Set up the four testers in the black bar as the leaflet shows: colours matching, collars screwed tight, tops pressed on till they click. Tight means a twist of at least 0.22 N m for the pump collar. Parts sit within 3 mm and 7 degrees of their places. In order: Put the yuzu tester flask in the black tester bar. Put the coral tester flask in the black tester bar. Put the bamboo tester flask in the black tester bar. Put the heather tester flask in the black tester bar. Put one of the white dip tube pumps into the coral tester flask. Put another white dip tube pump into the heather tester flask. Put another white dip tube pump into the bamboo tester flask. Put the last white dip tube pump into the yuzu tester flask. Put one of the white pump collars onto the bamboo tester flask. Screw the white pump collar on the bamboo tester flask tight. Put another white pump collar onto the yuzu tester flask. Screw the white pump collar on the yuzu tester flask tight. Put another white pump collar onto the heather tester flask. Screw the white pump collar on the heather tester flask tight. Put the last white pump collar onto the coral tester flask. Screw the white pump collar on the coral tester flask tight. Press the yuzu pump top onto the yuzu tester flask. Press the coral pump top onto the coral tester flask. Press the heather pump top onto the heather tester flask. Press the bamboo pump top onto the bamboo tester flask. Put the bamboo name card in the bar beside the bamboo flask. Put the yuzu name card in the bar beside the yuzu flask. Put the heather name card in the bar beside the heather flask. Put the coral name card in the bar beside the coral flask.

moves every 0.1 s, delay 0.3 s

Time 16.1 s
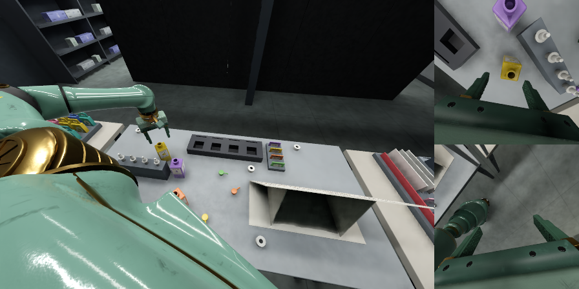C549 R636554167500600500577500436110e610518232 L434624367500600501412500452072e389545314 E539549

L500522500
L499518500
L499510500
L500503500
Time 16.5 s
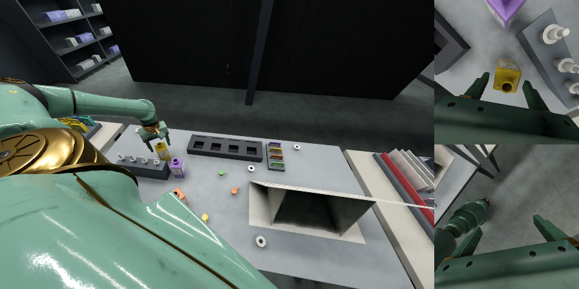C549 R636554167500600500577500436110e610518232 L432638365500600500414500449072e392543318 E539549

L500500500500499500500
hold
hold
L500499499500500500460
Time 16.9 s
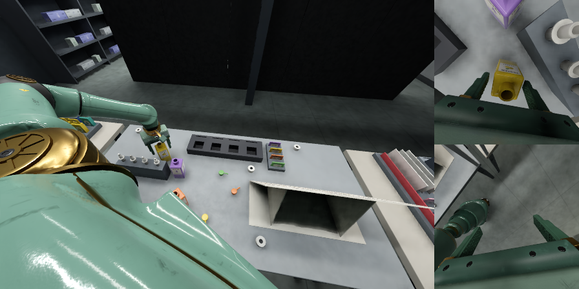C549 R636554167500600500577500436110e610518232 L432642365500600500414500449072e394544320 E539549

L500499499500500500460
L500499500500500500460
L500500500500500500490
L500498500500500500490
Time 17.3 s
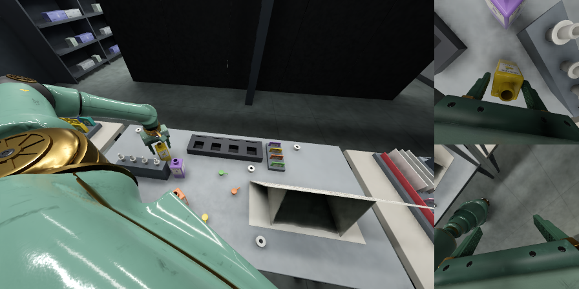C549 R636554167500600500577500436110e610518232 L432642365500600500414500448052e394544320 E539549

L501488500500501500490
L503477500500502500500
L511469500500503500500
L521467501500505500500
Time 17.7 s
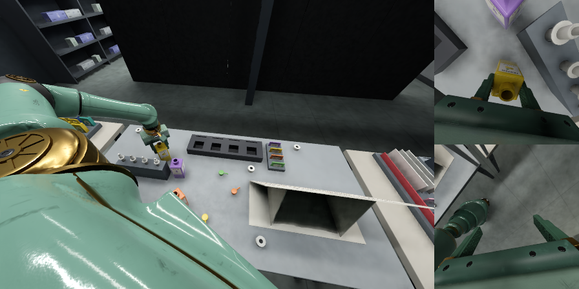C549 R636554167500600500577500436110e610518232 L432641365500600500414500448049e394544320 E539549

L535475502500506500500
L545486502500507500500
L551492502500508500500
L553495502500509500500
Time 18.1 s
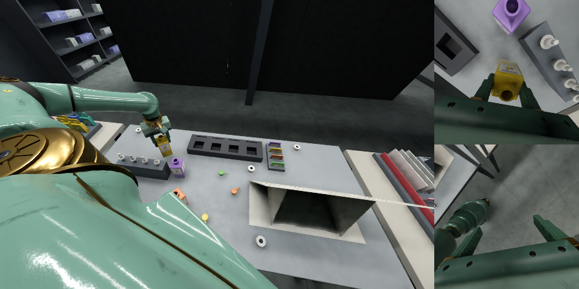C549 R636554167500600500577500436110e610518232 L438628366500600501412500453049e392543318 E539549

L554496502500510500500
L555496503500510500500
L554496503500510499500
L554496503500510499500
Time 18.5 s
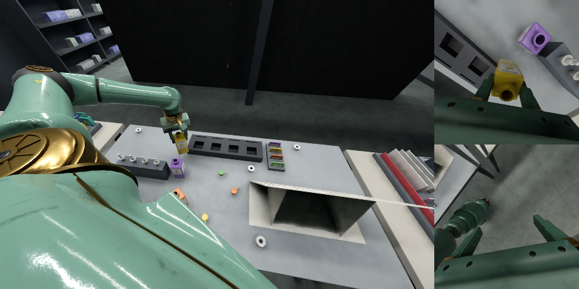C549 R636554167500600500577500436110e610518232 L461625366499600501406499465049e402542328 E539549

L554495503500510499500e545497521
L553496502500510500500e547496518
L554495502501511500500
L555496502501511499500
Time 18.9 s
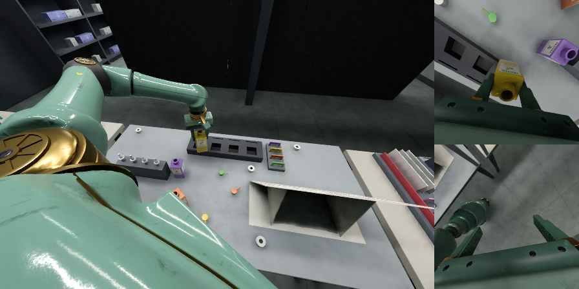C549 R636554167500600500577500436110e610518232 L484624367500600500402500480049e420542340 E539549

L555496503500510499500
L553496503500509500500
L554495502500509500500
L553495502501508499500
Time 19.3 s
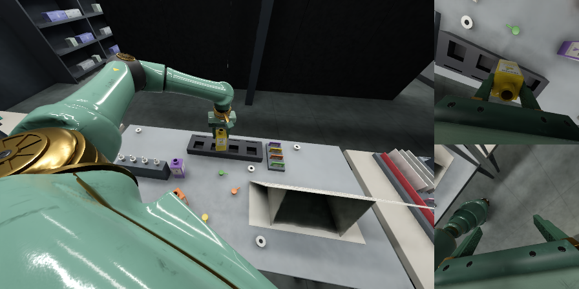C549 R636554167500600500577500436110e610518232 L505622368500600500400500494049e441542346 E539549

L550496503501507499500
L544498503501506499500
L536502502501505499500e540505490
L527508501501504499500
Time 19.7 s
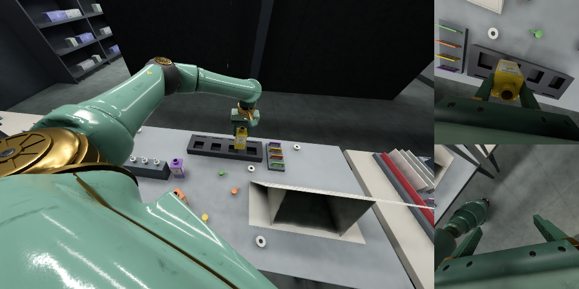C549 R636554167500600500577500436110e610518232 L531620369499600500400499508049e463544347 E539549

L515514501
L505518501
L500512502
L499504501500500500500
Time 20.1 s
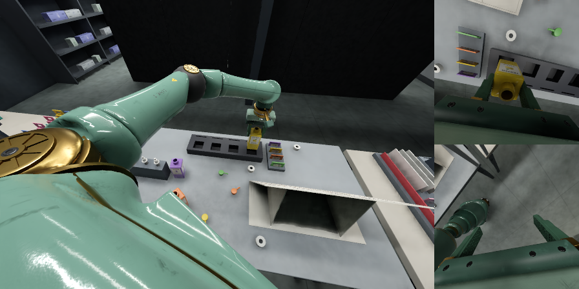C549 R636554167500600500577500436110e610518232 L546622369500600500401500515049e481547342 E539549

hold
hold
hold
hold
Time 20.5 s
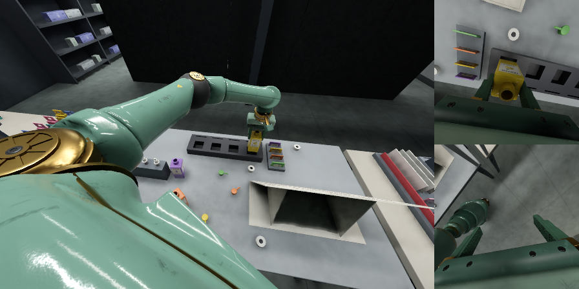C549 R636554167500600500577500436110e610518232 L547627370500600500401500515049e484550340 E539549

L499499500
L499499500
L499499500
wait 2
L499505498
L499512496
L499514497
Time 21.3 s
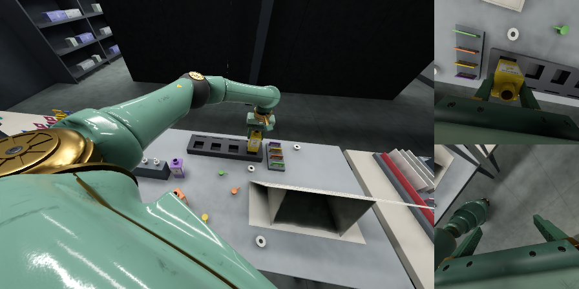C549 R636554167500600500577500436110e610518232 L546627370500600500401500515049e483550341 E539549

L500512499
L500510500
L499510499
L500510499
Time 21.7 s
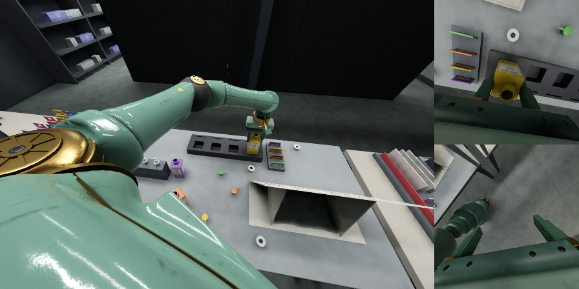C549 R636554167500600500577500436110e610518232 L546632369500600500401500516049e484553340 E539549

L500510500
L500510500
L499509500
L499505500
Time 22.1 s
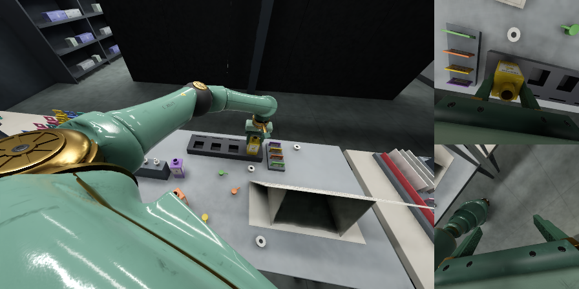C549 R636554167500600500577500436110e610518232 L546636369500600500401500515049e485556339 E539549

hold
hold
L500500499500500501522
hold
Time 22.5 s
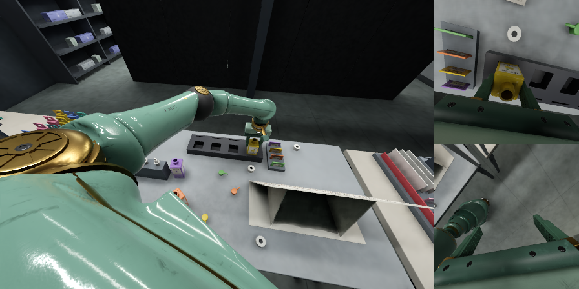C549 R636554167500600500577500436110e610518232 L546640369500600500401500515049e486558338 E539549

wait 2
L500498500
L500488500
L500477500
L499467500e491478509
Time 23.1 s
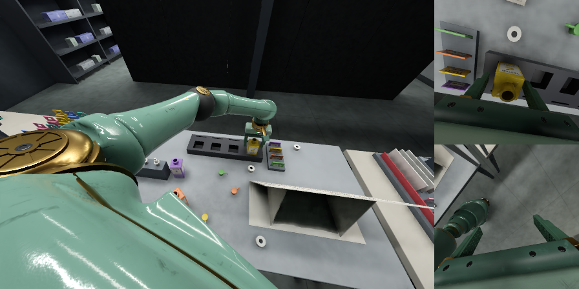C549 R636554167500600500577500436110e610518232 L546640369499600500401499515071e487558337 E539549

L498463499e490474509
L494465494499497500500
L489471488499495500500
L482481480500494500500
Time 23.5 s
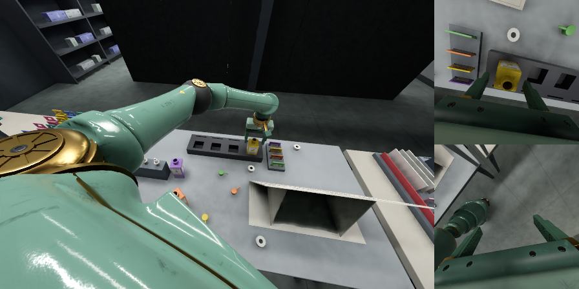C549 R636554167500600500577500436110e610518232 L546631369499600501401499515071e484553340 E539549

L475490472500492500500
L469495465499490500500
L466497462499489500500e465485506
L464497460499487501500
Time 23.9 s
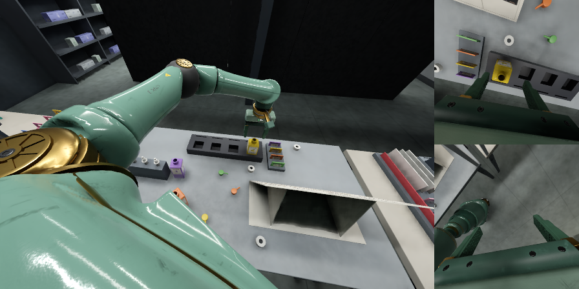C549 R636554167500600500577500436110e610518232 L542619364500600501400500510071e475543344 E539549

L464497459499486501500
L464498459499486501500
L464498459499487501500
L465497460499487500500
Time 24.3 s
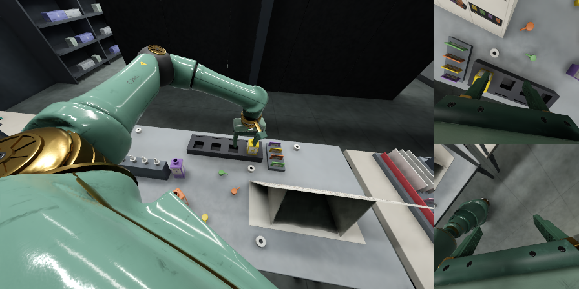C549 R636554167500600500577500436110e610518232 L528617349500600501400500493071e459537347 E539549

L465497460500487500500
L466498461500488501500
L468499464499490501500
L474504471499492501500e489501498
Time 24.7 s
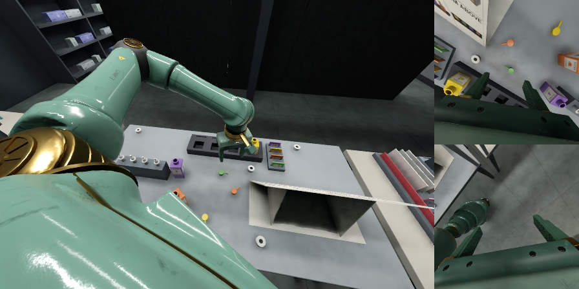C549 R636554167500600500577500436110e610518232 L514616334500600500403500476071e447534347 E539549

L479510476499493501500e495505499
L487516484500495501500e500509501
L493518492500497500500e501511501
L497511497
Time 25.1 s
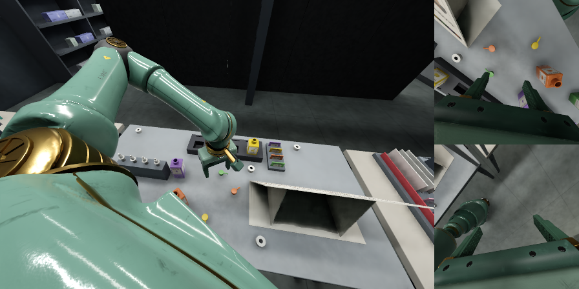C549 R636554167500600500577500436110e610518232 L499616317500600500409500459071e439534346 E539549

hold
hold
hold
L500500500 B499501504
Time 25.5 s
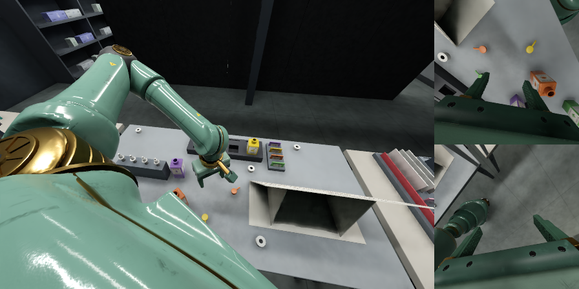C549 R636554167500600500577500436110e610518232 L496622312500600500411500454071e439537346 E539549

B495502518
B491504535
B487506549
B484507559
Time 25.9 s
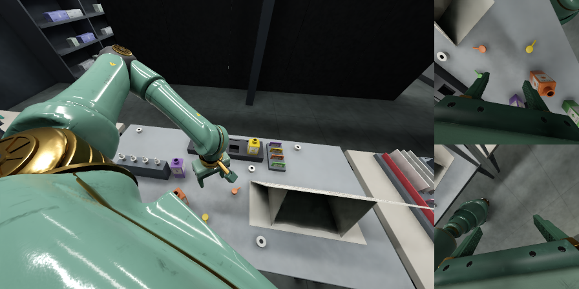C549 R635554167500600500577500436110e610518231 L495622312500600500411500454071e439537347 E539549

B484507561
B485506555
B488505542
B493503525
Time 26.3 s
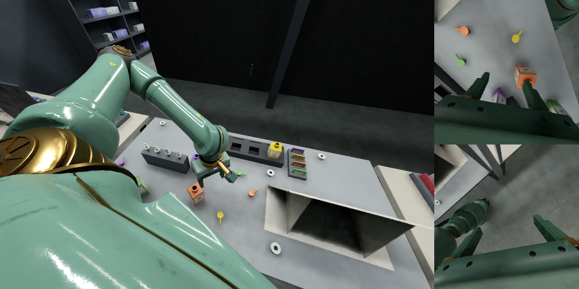C549 R636553167500600500577500436110e612518229 L496622312500600500411500454071e443537348 E539549

hold
hold
hold
hold
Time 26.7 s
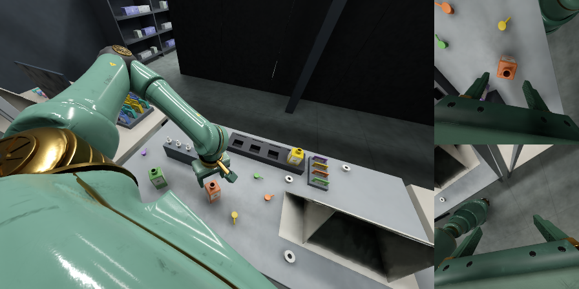C549 R636553167500600500577500436110e611518232 L496622312500600500411500454071e440537346 E539549

hold
hold
hold
L500509499
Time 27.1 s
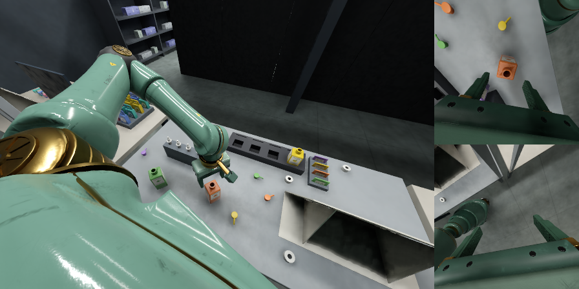C549 R636554167500600500577500436110e610518232 L496622312500600500411500454071e439537346 E539549

L500519498
L500523499501499499500
L500524499
L500524500e502520499
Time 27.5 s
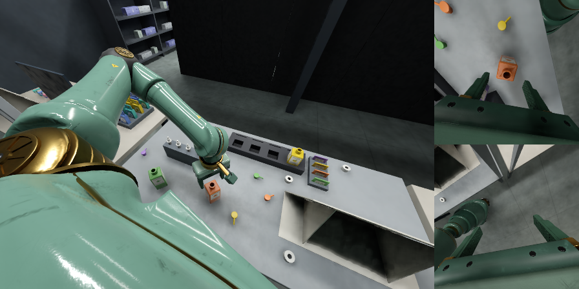C549 R636554167500600500577500436110e610518232 L496625312500600500411500454071e439538346 E539549

L500524500e499522498
L499521500500500500500e499518498
L499517500e501513498
L499510499
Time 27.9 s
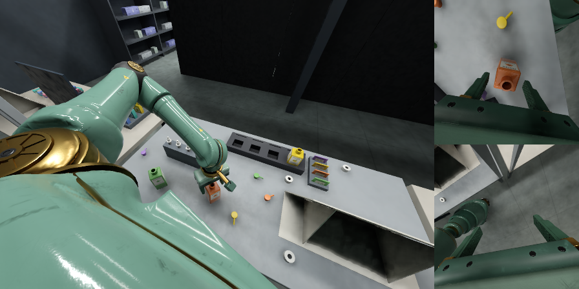C549 R636553167500600500577500436110e610517232 L496636312500600501412500453071e442546346 E539549

hold
hold
hold
L500500500500500500460
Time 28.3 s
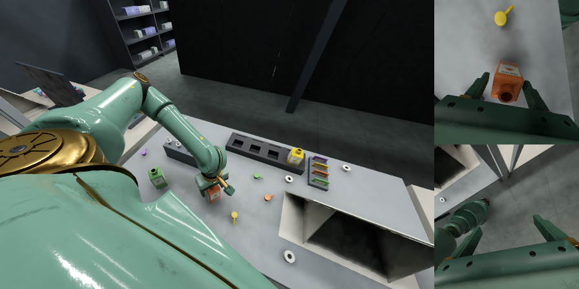C549 R636554167500600500577500436110e610518232 L496642312500600501412500453071e442552346 E539549

L500500500500500500460
L500500500500500500460
L500499500500500500490
L500497500500500500490
L501488500500499500490
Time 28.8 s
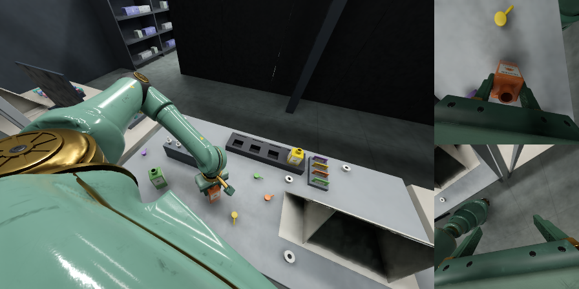C549 R636554167500600500577500436110e610518232 L496642312500600501412500453049e442552346 E539549

L503478502500498500500
L510474510500496500500
L518477517500494500500
L526484525500492500500
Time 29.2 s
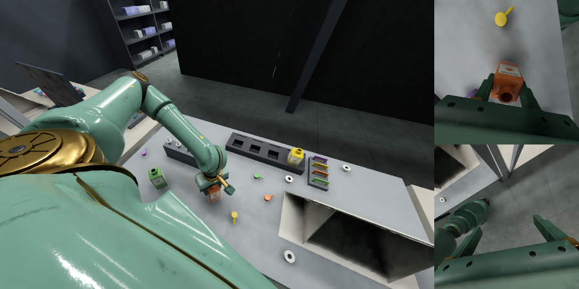C549 R636554167500600500577500436110e610518232 L496640312500600501412500453049e442551346 E539549

L533489531500491500500
L536492536500489500500
L537491539501487500500
L534491543501486499500
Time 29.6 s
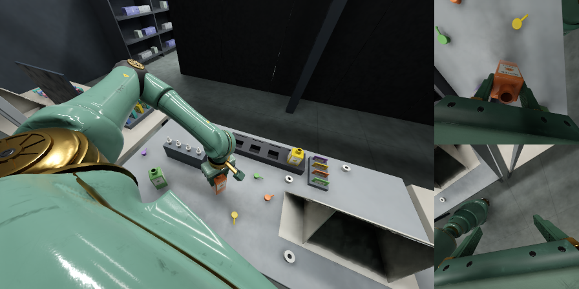C549 R636554167500600500577500436110e610518232 L501631317500600501415500447049e444545347 E539549

L529491546501486499500
L524490549500486499500
L518491551501486500500
L512491553501487500500
